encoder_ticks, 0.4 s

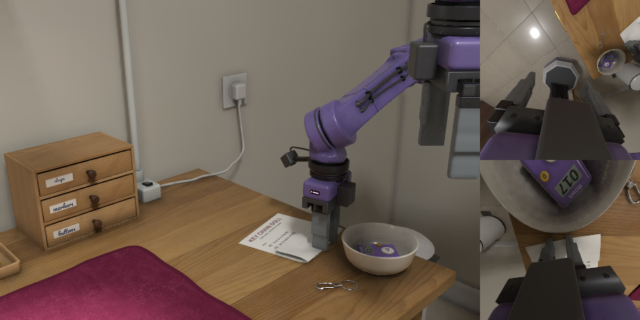R joints 99 42 65 88 -58 -84 -79, 554 -219 14, 0 0 -100, 54 84 0, 26. L joints 152 17 45 94 -4 -93 73, 469 90 289, 0 0 -100, 0 -100 0, 94. Torso joints 637. Camera 669 645 478, 4 -94 -34, -100 -4 -1
3171,2521,2789,3050,1386,1089,1149,26,3776,2245,2555,3115,2001,987,2875,94,637

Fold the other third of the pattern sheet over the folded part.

3195,2520,2789,3054,1410,1069,1156,47,3775,2245,2555,3114,2002,986,2874,94,637
